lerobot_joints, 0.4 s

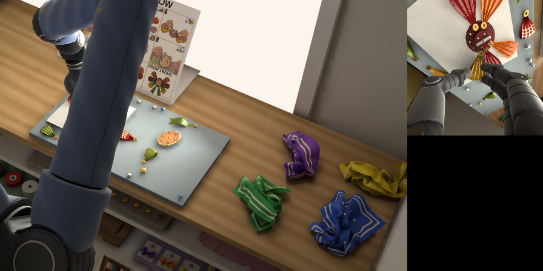R joints 135 -4 -131 112 -52 30 -132, 635 46 69, 5 -27 -96, 83 -53 19, 21, tips 0 -20 175, 15 22 178, -15 26 178. Torso joints 554. Camera -436 -730 1416, 63 27 -73, 47 -88 8
{"j1.pos": 135.3, "j2.pos": -4.2, "j3.pos": -131.4, "j4.pos": 112.4, "j5.pos": -52.3, "j6.pos": 29.8, "j7.pos": -131.9, "grip.pos": 14, "thumb_x.pos": 0.0, "thumb_y.pos": -20.3, "thumb_z.pos": 175.1, "index_x.pos": 15.2, "index_y.pos": 21.5, "index_z.pos": 177.6, "middle_x.pos": -15.2, "middle_y.pos": 26.0, "middle_z.pos": 177.6, "t1.pos": 553.9}

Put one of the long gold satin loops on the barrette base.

{"j1.pos": 135.2, "j2.pos": -4.3, "j3.pos": -131.5, "j4.pos": 112.6, "j5.pos": -52.2, "j6.pos": 29.3, "j7.pos": -131.9, "grip.pos": 4, "thumb_x.pos": 0.0, "thumb_y.pos": -14.7, "thumb_z.pos": 173.4, "index_x.pos": 15.2, "index_y.pos": 15.5, "index_z.pos": 175.4, "middle_x.pos": -15.2, "middle_y.pos": 19.3, "middle_z.pos": 175.6, "t1.pos": 553.9}
